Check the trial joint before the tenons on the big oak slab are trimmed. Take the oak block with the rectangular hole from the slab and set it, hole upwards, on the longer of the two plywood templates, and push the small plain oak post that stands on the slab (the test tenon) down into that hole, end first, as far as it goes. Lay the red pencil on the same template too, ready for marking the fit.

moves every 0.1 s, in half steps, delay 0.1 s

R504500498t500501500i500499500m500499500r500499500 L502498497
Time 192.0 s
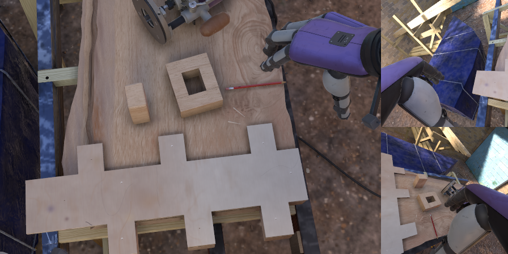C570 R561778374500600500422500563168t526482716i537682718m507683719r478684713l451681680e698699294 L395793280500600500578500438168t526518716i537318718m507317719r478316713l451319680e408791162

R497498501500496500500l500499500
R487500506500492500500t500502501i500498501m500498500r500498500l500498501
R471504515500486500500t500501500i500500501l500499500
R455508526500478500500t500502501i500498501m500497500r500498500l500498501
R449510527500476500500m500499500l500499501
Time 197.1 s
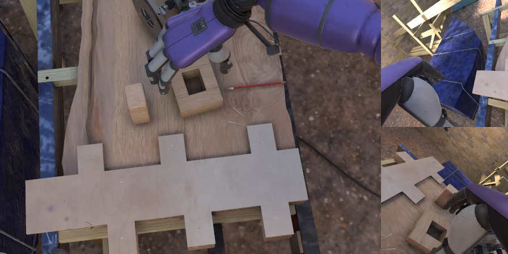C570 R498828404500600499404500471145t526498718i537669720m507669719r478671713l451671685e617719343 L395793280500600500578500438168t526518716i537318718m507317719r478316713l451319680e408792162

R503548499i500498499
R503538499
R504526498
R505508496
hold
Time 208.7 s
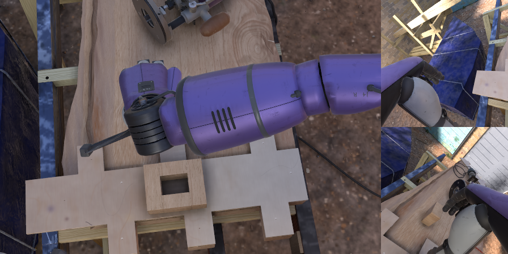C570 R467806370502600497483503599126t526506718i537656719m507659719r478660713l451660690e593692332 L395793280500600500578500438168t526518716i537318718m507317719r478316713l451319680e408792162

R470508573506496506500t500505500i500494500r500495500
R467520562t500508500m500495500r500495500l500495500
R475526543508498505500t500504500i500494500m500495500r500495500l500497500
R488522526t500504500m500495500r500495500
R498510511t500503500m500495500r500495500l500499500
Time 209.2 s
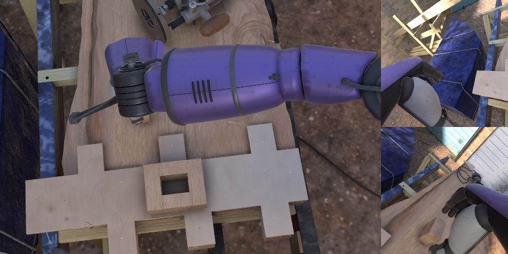C570 R459811386502600497479504598108t526515718i536648719m507650719r478652713l452651691e586698334 L395794280500600500578500438168t526518716i537318718m507317719r478316713l451319680e408791162

Rt500506500i500497500m500499500r500496500
Rt500502500i501500500m500498500
hold
Ri500501500
Rt500499500
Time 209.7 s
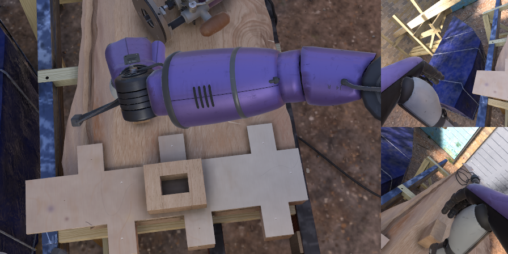C570 R459811387500600500480500598102t526519718i537646719m507646719r479647713l452651691e586699335 L395793280500600500578500438168t526518716i537318718m507317719r478316713l451319680e408791162

R502502497t500502500i500498500r500498500l500498500
R502508497t500506500i500496500m500499500
R503520499t500501500i500499500r500497500l500497500
R504532500t500508500i500495500m500497500
R506540502t500501500i500498500m500497500r500497500l500498500
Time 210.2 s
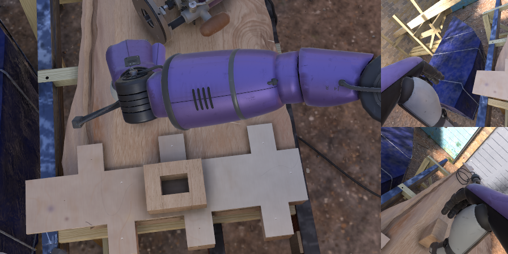C570 R459815387500600500480500598097t526522718i537643719m507645719r479645713l452648691e585700335 L395793280500600500578500438168t526518716i537318718m507317719r478316713l451319680e408791162

R504542500t500505500i500497500m500499500r500497500l500498500
R503536499t500510499i500494500m500496500r500496500l500497500e464538508
R500526500502502501500t500501500i500499500m500499500
R502512501t500507499i500495500m500496500
Rt500494500i500502500
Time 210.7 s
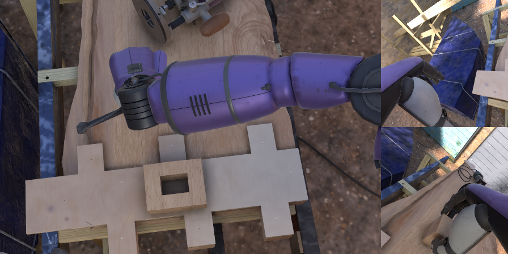C570 R459825388500600500480500598084t527530717i537638719m507641719r479640713l452644691e583704337 L395793280500600500578500438168t526518716i537318718m507317719r478316713l451319680e408791162

hold
hold
hold
Rt500505500i500495500m500495500r500495500l500496500
hold
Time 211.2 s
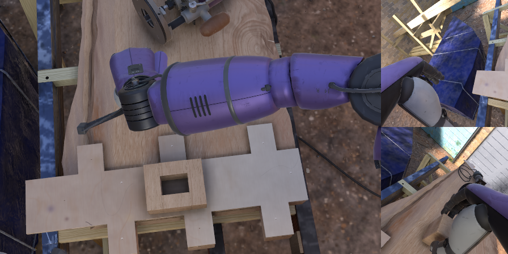C570 R459825388500600500480500598088t527525717i537639719m507639719r479640713l452644691e583704337 L395793280500600500578500438168t526518716i537318718m507317719r478316713l451319680e408791162

Rm500495500r500495500l500496500
Rt500504500i500495500m500495500r499495500l500496500
Rm500495500r499495500l500496500
Rt500503500i500496500m500495500r500495500l500496500
Rt499503500i500496500m500495500r500495500l500496500
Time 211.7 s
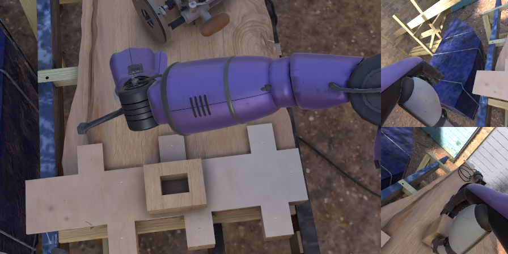C570 R459825388500600500480500598072t527532717i537630719m507630719r478631713l452636691e583704337 L395793280500600500578500438168t526518716i537318718m507317719r478316713l451319680e408791162

Rt499503500i500496500m499500500r500495500l500496500
Rt500503500i500496500r500495500l500496500
Rt500501500i500501500m500499500r500496500l500494500
Rt500504500i500499500m500497500
Rt501507499i500497499m500496499
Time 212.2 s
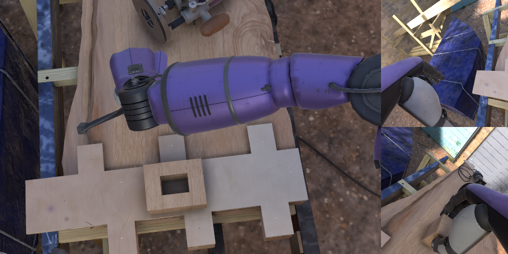C570 R459825388500600500480500598069t526534718i537629719m507629719r478624713l452629691e583704337 L395793280500600500578500438168t526518716i537318718m507317719r478316713l451319680e408791162

hold
Rt500507499i500495499m500496499r500498500l500498500
hold
hold
R502484497t501513498i500492499m500495499
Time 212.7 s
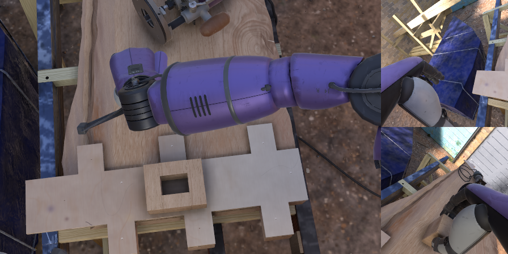C570 R459825388500600500480500598066t526535717i537628719m507628719r478622713l452626691e583705337 L395793280500600500578500438168t526518716i537318718m507317719r478316713l451319680e408791162

R502468497t502522496i499488498m500493498
R505442496t502524495i499487498m500492498
R507422493500496500500t501524495m501491498l500499500
R510420485500484500500i500486498
R516434475498474499500t501523496
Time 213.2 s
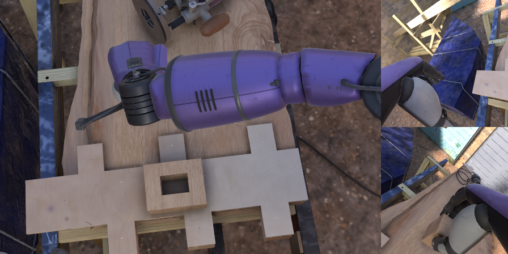C570 R460813387499600501478499597065t527537717i536628719m507628719r478622713l452625691e586700335 L395793280500600500578500438168t526518716i537318718m507317719r478316713l451319680e408791162

R519452470498470499500
R517464470498468499500
R516472468498468499500e527520510
R517480463497470501500
R519484463497470501500
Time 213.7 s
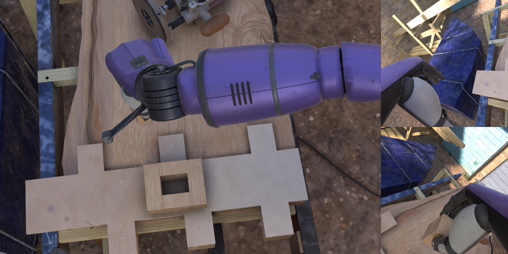C570 R463803379500600501450499587065t527537717i537627719m507628720r478622713l451625691e602698336 L395793280500600500578500438168t526518716i537318718m507317719r478316713l451319680e408791162

R519486463497470501500
R520490458497468501500
R521494456496468500500
R520496458496470500500
R518494457497470501500
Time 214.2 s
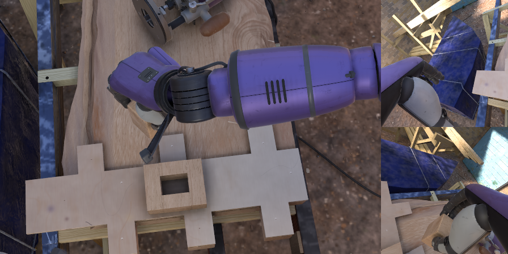C570 R468801368500600501427499568065t527537717i537627719m507628720r478622713l452625691e616701338 L395793280500600500578500438168t526518716i537318718m507317719r478316713l451319680e408791162

R520492454497470501500
R526492452497470501500
R528494449496468500500
R530496450497468498500
R529496452497470498500e506526509
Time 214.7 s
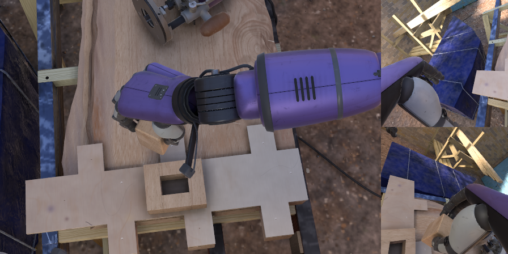C570 R474800356499600501410499543065t527537717i537627719m507628720r478622713l452625691e628706338 L395793280500600500578500438168t526518716i537318718m507317719r478316713l451319680e408791162

R527496451496470500500
R526496452496470500500
R523498453496470500500
R521502449497470498500
R522510448497470498500
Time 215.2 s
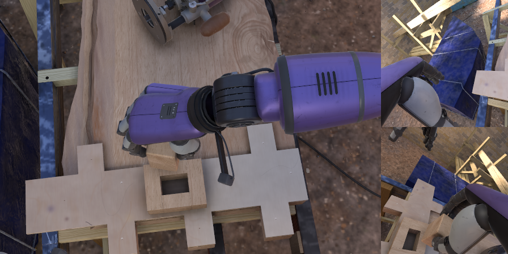C570 R480800343499600501401499515065t527537717i537627719m507628720r478622713l451625691e637713338 L395793280500600500578500438168t526518716i537318718m507317719r478316713l451319680e408791162

R523516450497470498500
R524520456496474500500
R519516467496482500500
R512510477497488498500
R508502488497494498500
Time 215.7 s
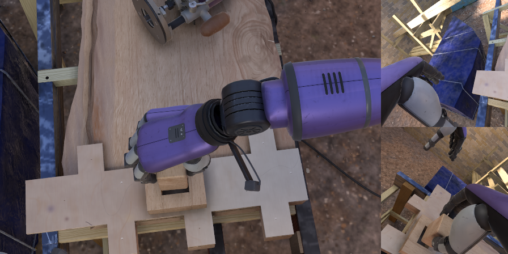C570 R485804333499600501400499491065t527537717i537627719m507628720r478622713l452625691e641718339 L395793280500600500578500438168t526518716i537318718m507317719r478316713l451319680e408791162

R504498493
hold
hold
R502504497
R504510498502502501500
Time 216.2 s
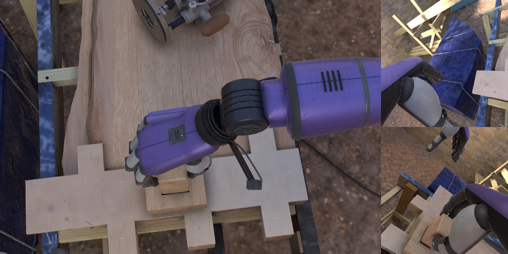C570 R485805331500600500401500489065t527537717i537627719m507628720r478622713l451625691e641718339 L395793280500600500578500438168t526518716i537318718m507317719r478316713l451319680e408791162

R505514496503502502500
R503512495
R503506495502500501500
hold
hold
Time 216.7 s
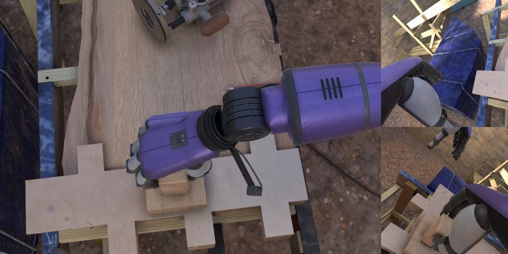C570 R485809331499600502401499490065t527537717i537627719m507628720r478622713l451625691e641719339 L395793280500600500578500438168t526518716i537318718m507317719r478316713l451319680e408791162

hold
R501496498502500501500
R500498500
R502498501
R502498501
R503500499e470502509
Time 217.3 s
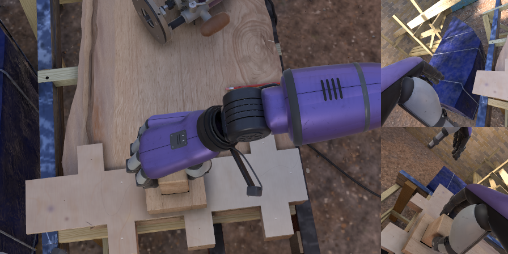C570 R485809332499600502401499490065t527537717i537627719m507628720r478622713l451625691e641719339 L395793280500600500578500438168t526518716i537318718m507317719r478316713l451319680e408791162

R504502498
R504504498
R504506498
R504510498
R504512498
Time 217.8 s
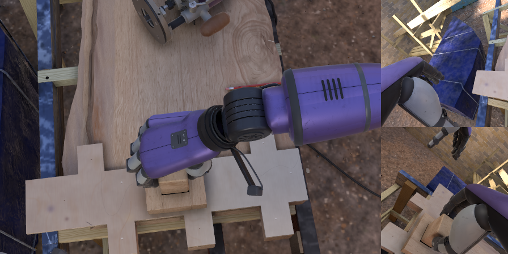C570 R485809332498600502401498490064t526537717i537627719m507627720r478622713l451625691e642720339 L395793280500600500578500438168t526518716i537318718m507317719r478316713l451319680e408791162

R504514498501500498500t503523496m500491498
R503516499
hold
R504516498
hold
hold
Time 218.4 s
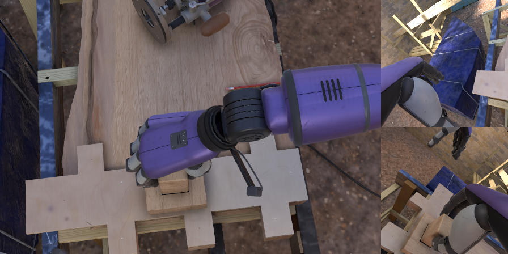C570 R485810332498600503401498490064t527537717i537627719m507627719r478622713l451625691e641720340 L395793280500600500578500438168t526518716i537318718m507317719r478316713l451319680e408791162

R504514498
R504512498
R505510496
R506508494
hold
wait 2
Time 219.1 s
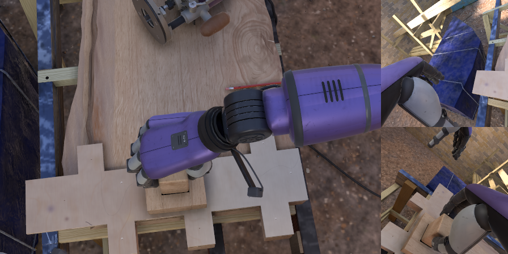C570 R485810332498600503401498490064t527537717i537627719m507627719r478622713l451625691e642720339 L395793280500600500578500438168t526518716i537318718m507317719r478316713l451319680e408791162

R504504498
R504500498
R504496498
R504494498
hold
R503494499
hold
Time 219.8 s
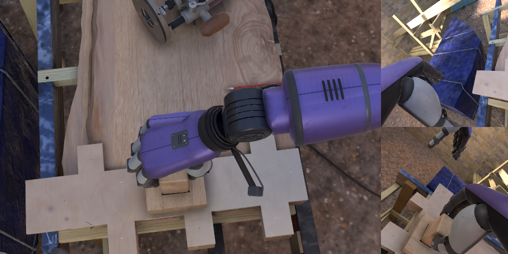C570 R485809332498600503401499490064t527537718i537627719m507627720r478622713l451625691e642720339 L395793280500600500578500438168t526518716i537318718m507317719r478316713l451319680e408791162

hold
hold
R502498497500498500500
R502500497t500523495
hold
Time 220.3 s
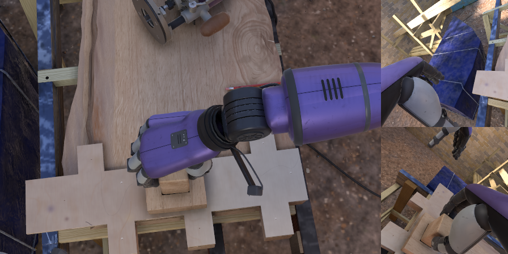C570 R485809332499600503401499489064t528537718i537627719m507627720r478622713l451625691e642720339 L395793280500600500578500438168t526518716i537318718m507317719r478316713l451319680e408791162

R504500498
R505500496
hold
hold
hold
R503498499
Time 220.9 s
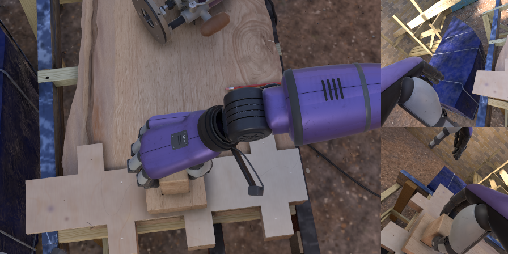C570 R485809332498600503401499489064t527537717i537627719m507627720r478622713l451625691e642720339 L395793280500600500578500438168t526518716i537318718m507317719r478316713l451319680e408791162

R503494499
R505492496
hold
R502492497499500497500
R498494499498500496500
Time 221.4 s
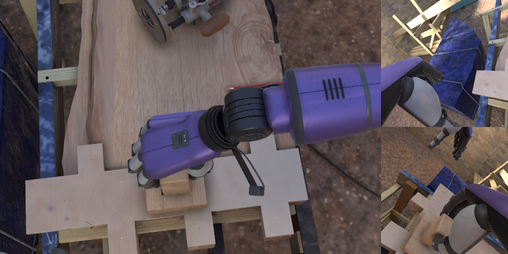C570 R486809332499600502401499489064t527537717i537627719m507627720r478622713l452625691e642720339 L395793280500600500578500438168t526518716i537318718m507317719r478316713l451319680e408791162

R493496503496500495500
R494500506494500494500
R495498504494500494500
R497500501496502495500
R498498499
